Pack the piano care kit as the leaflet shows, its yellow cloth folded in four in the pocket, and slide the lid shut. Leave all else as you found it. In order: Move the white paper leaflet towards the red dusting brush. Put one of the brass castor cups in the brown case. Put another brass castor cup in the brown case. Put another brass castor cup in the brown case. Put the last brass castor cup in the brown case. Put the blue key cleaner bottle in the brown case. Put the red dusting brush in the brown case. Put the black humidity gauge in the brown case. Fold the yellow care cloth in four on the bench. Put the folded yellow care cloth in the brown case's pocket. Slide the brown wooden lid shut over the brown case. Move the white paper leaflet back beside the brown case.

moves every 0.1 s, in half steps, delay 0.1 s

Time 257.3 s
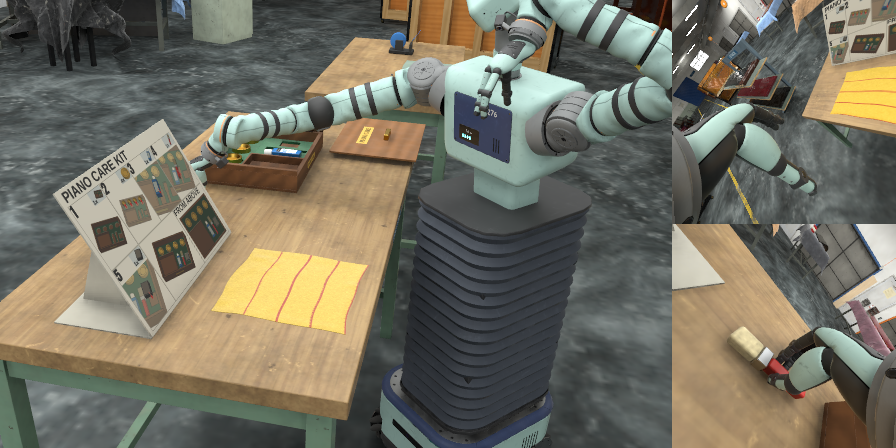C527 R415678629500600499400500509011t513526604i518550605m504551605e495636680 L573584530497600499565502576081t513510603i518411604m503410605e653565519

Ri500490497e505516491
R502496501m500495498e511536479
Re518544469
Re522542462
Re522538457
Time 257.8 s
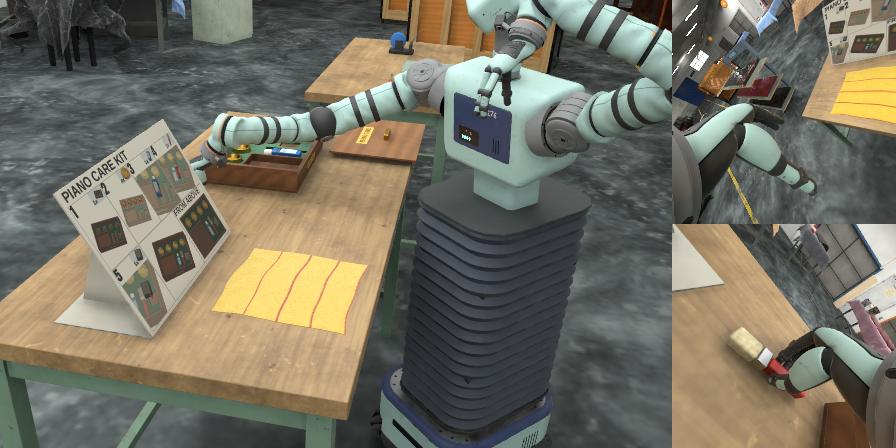C527 R415678629501600499400501509011t512526604i518550606m503551605e497642676 L573584530497600499565502576081t513510603i518411604m503410605e653566519

Re522534453
Re521526450
Re522520448
Re520514447
Re518508446
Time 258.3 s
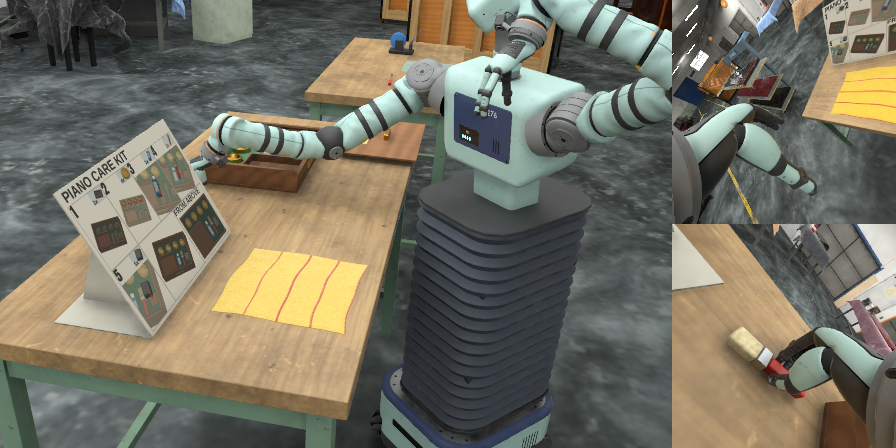C527 R415678630501600498400501509011t512526604i518550606m503551605e503651664 L573584530497600499565502576081t513510603i518411604m503410605e653566518

Re518502446
R503490499e513496457
R503478499
R502464501t503514496
R500452500
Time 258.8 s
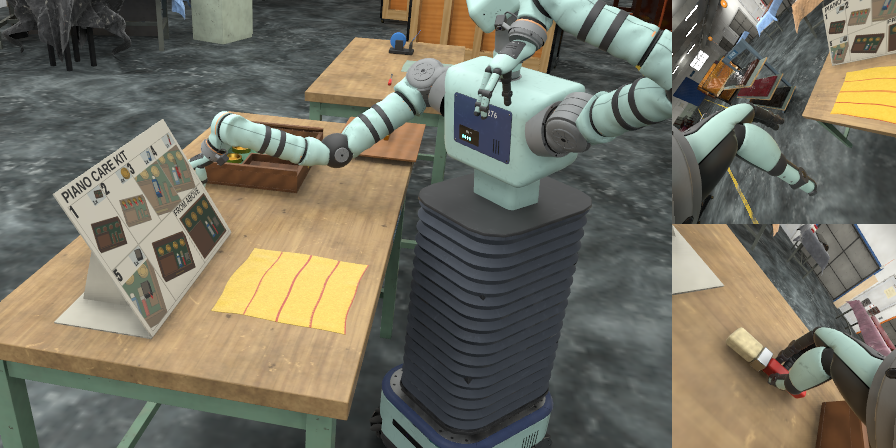C527 R415676630501600499400501509011t512526604i518550606m503551605e507652653 L574584530497600499565502576081t513510603i518411604m503410605e653566519

R503446499
R504440500
R504438500
R504438502
R504446509500504500500
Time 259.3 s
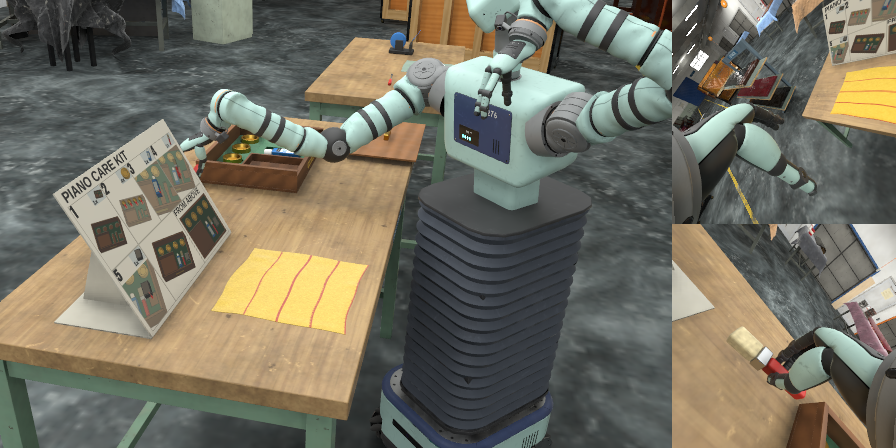C527 R416661629500600499400500509011t514526605i518550606m503551605e505647650 L574584530497600499565502576081t513510603i518411604m503410605e653566519

R512460517500510500500
R520476528500514500500
R525490535500518500500
R528498539500520500500
R527500540501522498500
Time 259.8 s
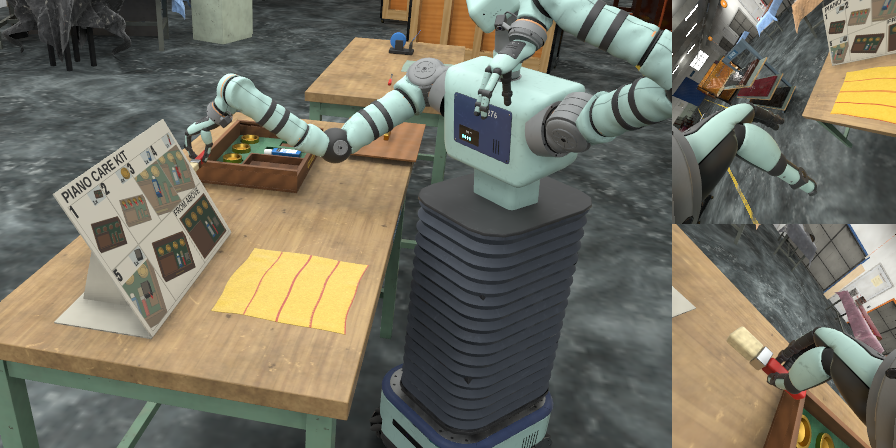C527 R420654636500600499402500521011t514526605i518550606m503551605e506646648 L574584530497600499565502576081t513510603i518411604m503410605e653566519

R527500540501522498500
R524498541500522500500
R524496541502522501500
R527496540503522499500
R527498540501522498500
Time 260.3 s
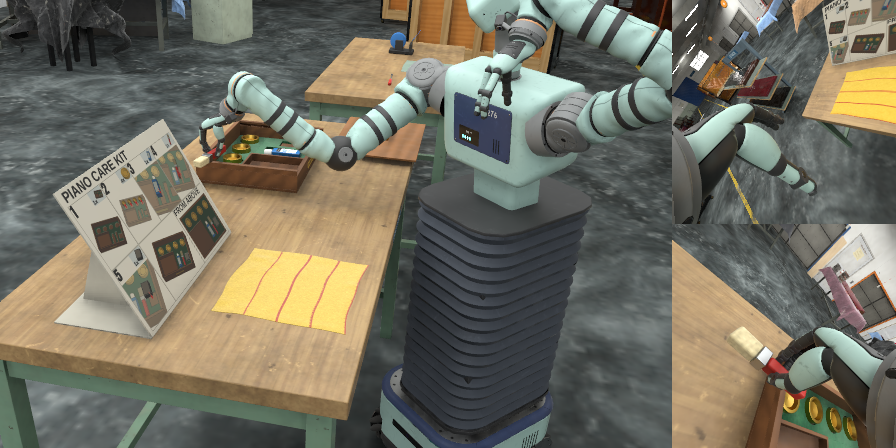C527 R426654647499600499409500541011t514526605i518550606m503550605e510651647 L574584530497600499565502576081t513510603i518411604m503410605e653566519

R525498539501520498500t501514496i499490496
R526498542500520500500
R526496542500522500500
R527498540501522498500
R528500539501522498500e506510505
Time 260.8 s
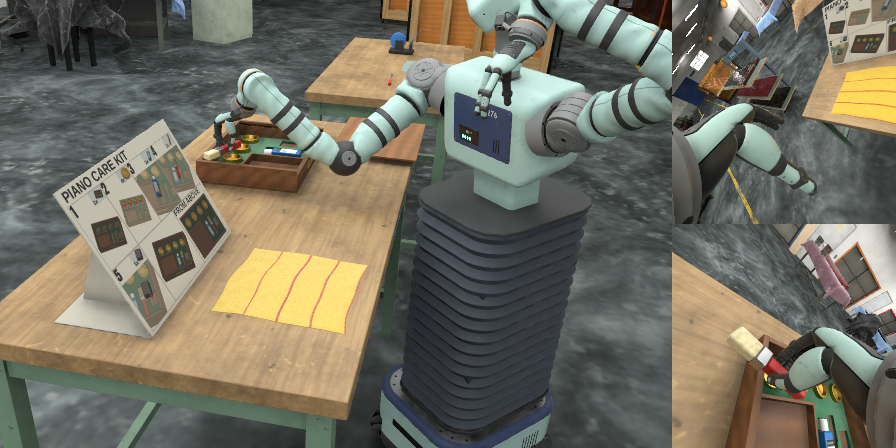C527 R432654658499600498419500558011t513526605i518550606m503550605e512654646 L574584530497600499565502576081t513510603i518411604m503410605e653566518

R529500539501522498500
R528498541500522500500
R527498540500522500500
R525498539503520499500
R525498539503520499500
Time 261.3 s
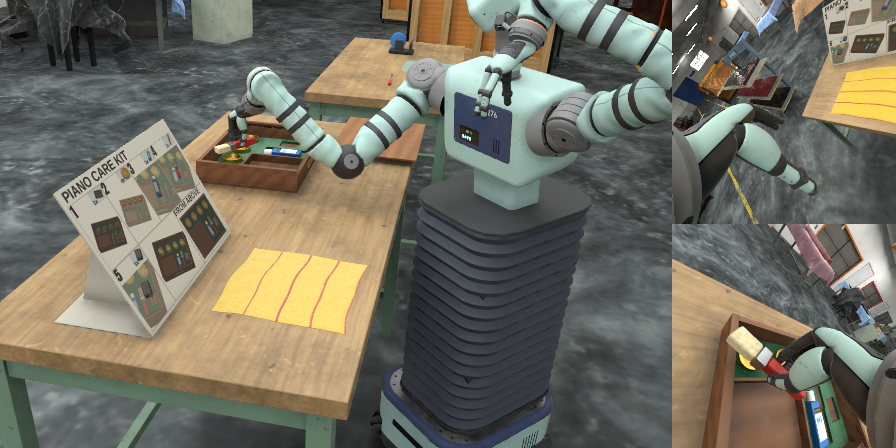C527 R439654670499600499433500574011t513526605i518550606m503550605e514657646 L574584530497600499565502576081t513510603i518411604m503410605e653566518

R527496540500522500500
R527496540500522500500
R527496540501520498500
R527496540501520498500
R524496541500522500500
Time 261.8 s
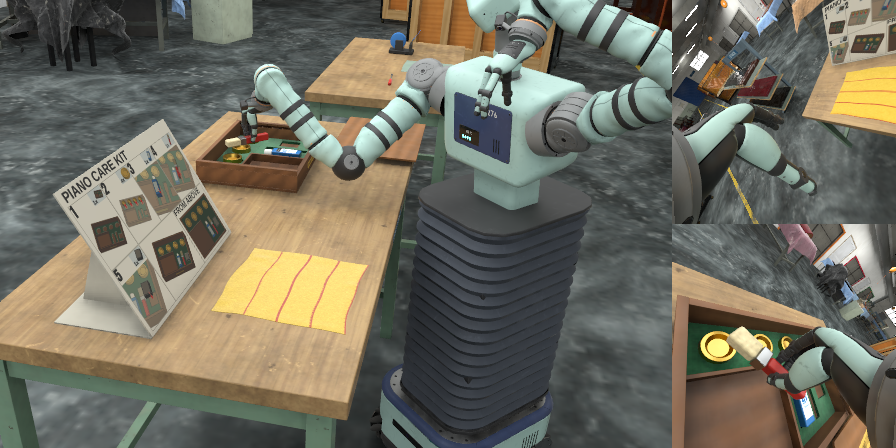C527 R446654681499600499448500586011t513526605i518550606m503550605e515658647 L574584530497600499565502576081t513510603i518411604m503410605e653566518

R524496541500522500500e496504512
R527498540500522500500
R527498540500522500500
R527498540501520498500
R527498540501520498500
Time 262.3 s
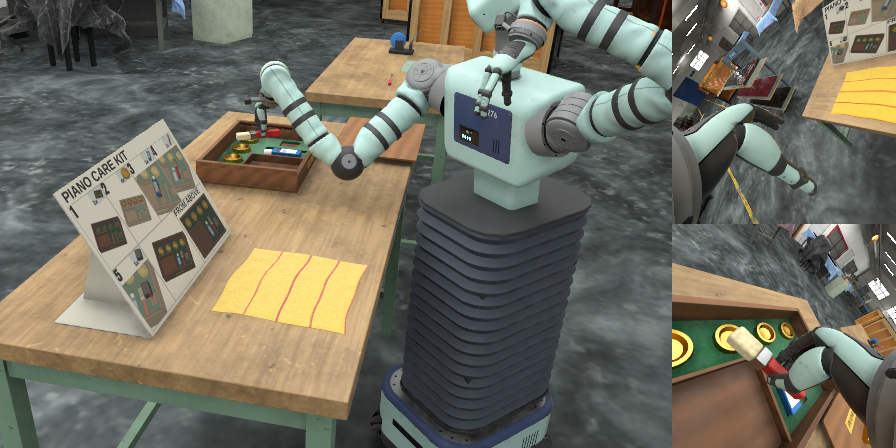C527 R452654692499600499467501595011t513526605i518550606m503550605e514659649 L574584530497600499565502576081t513510603i518411604m503410605e653566519

R528498539500522500500t500514495m501497499
R528498539502522501500
R525498539502520501500
R527498540500520500500
R527496540500522500500
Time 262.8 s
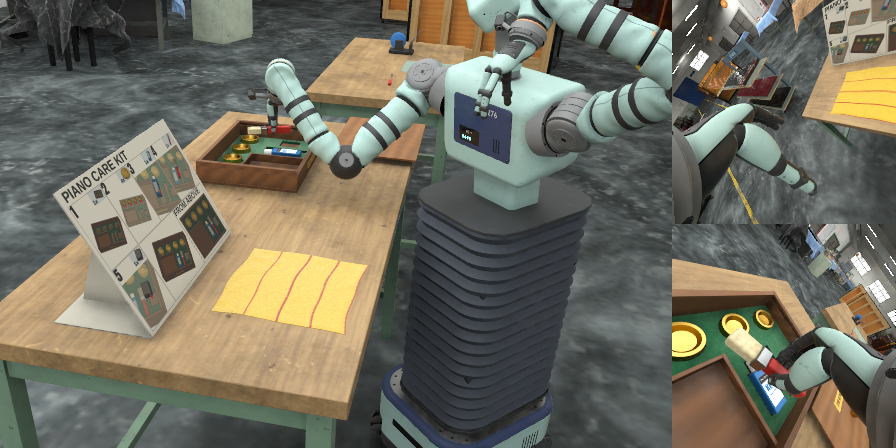C527 R459655704498600500487500599011t512526604i518550605m504551605e514659652 L574584530497600499565502576081t513510603i518411604m503410605e653566518

R527496540501522498500e493500519
R527498540501522498500e494502521
R525498539500520500500
R525498539500520500500
R523504534500518500500
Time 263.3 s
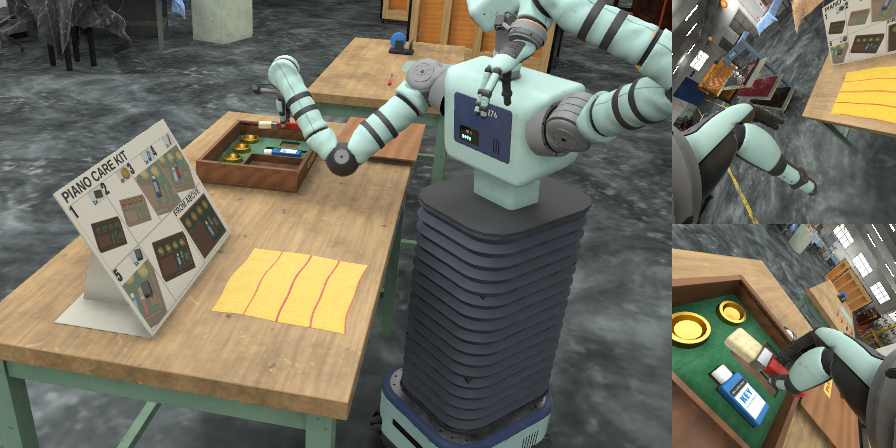C527 R466655715499600500507501600011t512526604i518550605m504551605e511659656 L573584530497600499565502576081t513510603i518411604m503410605e653566518

R521514529500516500500t503514496m500496498
R514526521500510500500
R506536510
R501536503
R502528501
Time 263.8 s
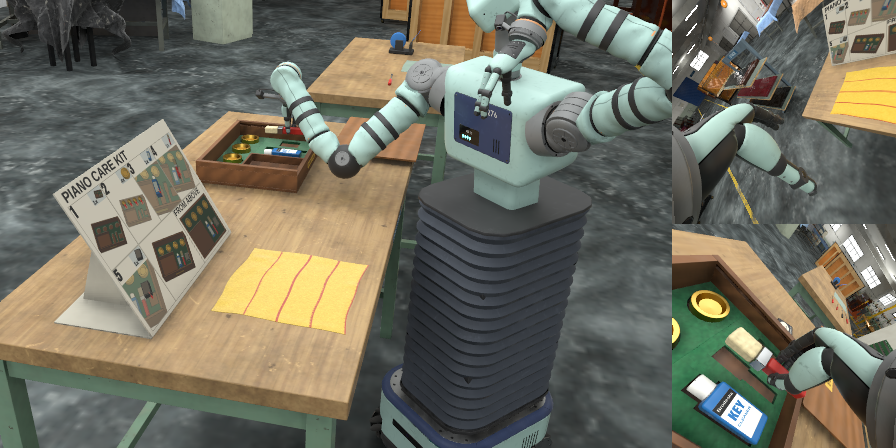C527 R470662721499600500517501599011t513526605i518550605m504551605e513662659 L573584530497600499565502576081t513510603i518411604m503410605e653566519

R503516499
hold
hold
hold
R502498501
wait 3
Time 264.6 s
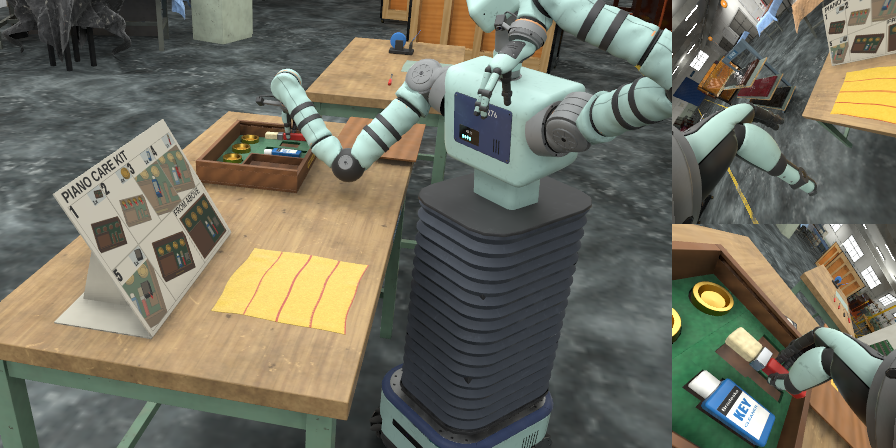C527 R470665721499600500517501599011t513526605i518550605m504551605e515664659 L573584530497600499565502576081t513510603i518411604m503410605e653566518

Re496494491
Re489478468
Re485462450
R502496501e483452444
Re483446444
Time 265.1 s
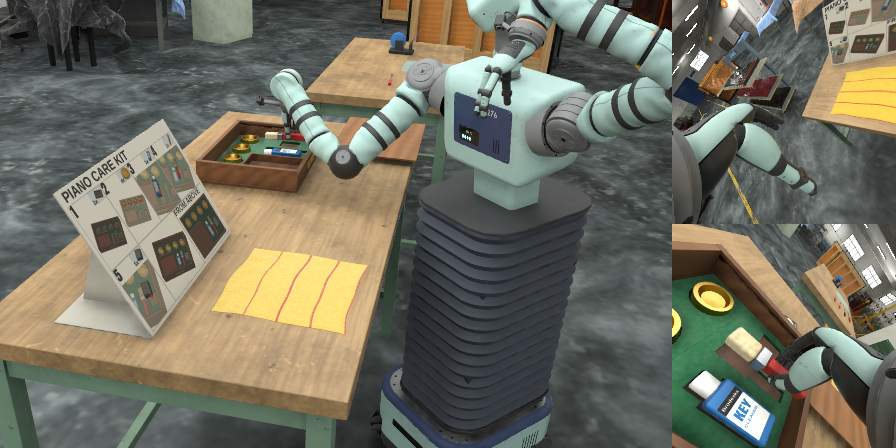C527 R470665721499600499517501599011t513526605i518550605m504551605e513660652 L573584530497600499565502576081t513510603i518411604m503410605e653566518

Re484442447
Re489458463
hold
hold
R502498501
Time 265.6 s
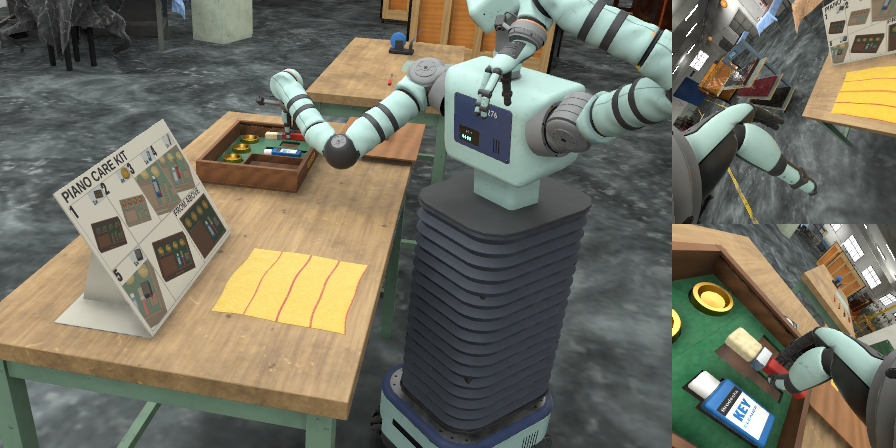C527 R470665721499600500517501599011t513526605i518550605m504551605e510648642 L574584530497600499565502576081t513510603i518411604m503410605e653566518

R502500501
R502500501500502500500
R502504501
R502508501
R502508501
R502508501
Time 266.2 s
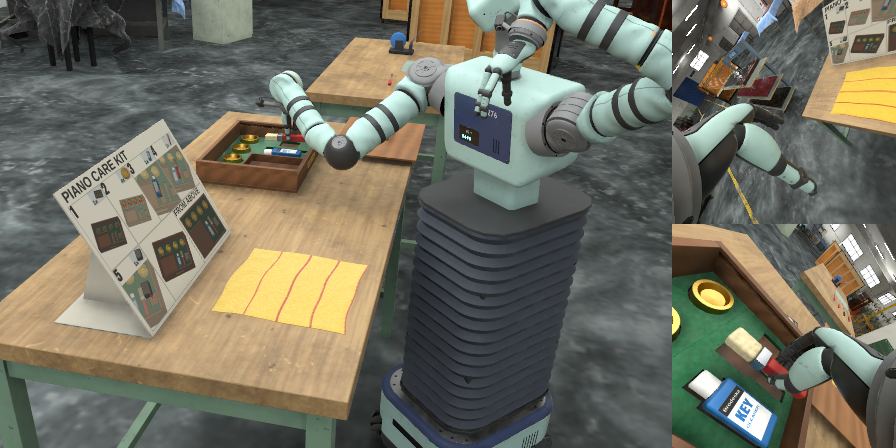C527 R470667721499600500518501598011t513526605i518550605m504551605e511649642 L574584530497600499565502576081t513510603i518411604m503410605e653566518

R502510501
R502508501500502500500
R502508501
R502508501
R501508503
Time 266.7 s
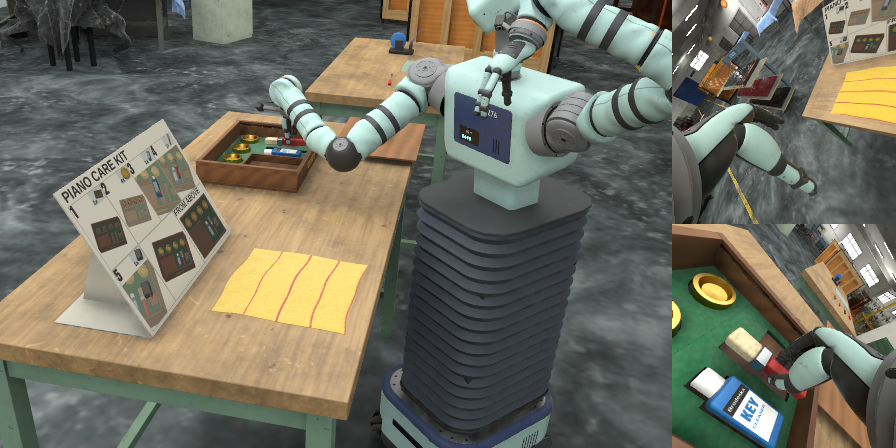C527 R470670721499600500519500598011t513526605i518550605m504551605e512650642 L574584530497600499565502576081t513510603i518411604m503410605e653566518

R501510503
R502508501
R500504500
R500500500
hold
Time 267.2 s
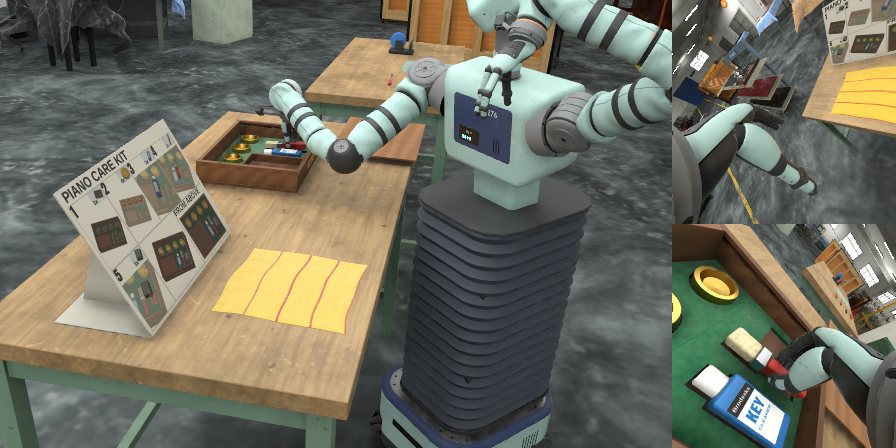C527 R470673721499600500519500598011t513526605i518550605m504551605e512651642 L574584530497600499565502576081t513510603i518411604m503410605e653566518

hold
R502498501
R504500502
R504502500
R504504500
R502504501
R501504503
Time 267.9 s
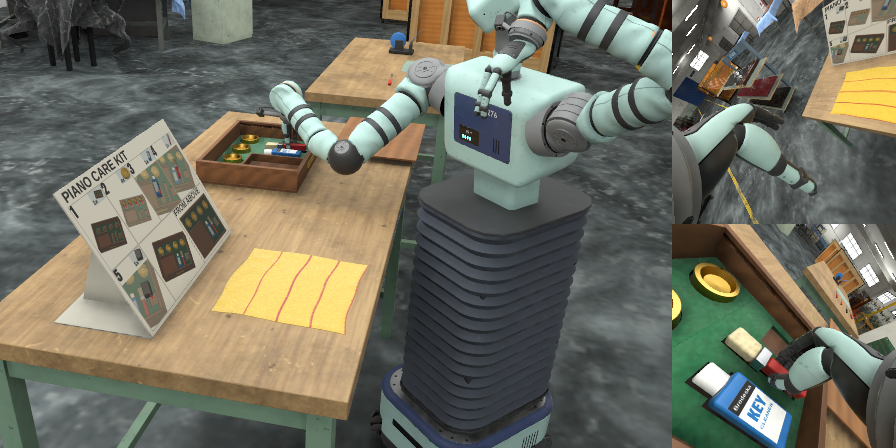C527 R470674721499600500518500598011t513526605i518550605m504551605e513652642 L574584530497600499565502576081t513510603i518411604m503410605e653566518

R502504501
R502504501
R502504501
R502498501
hold
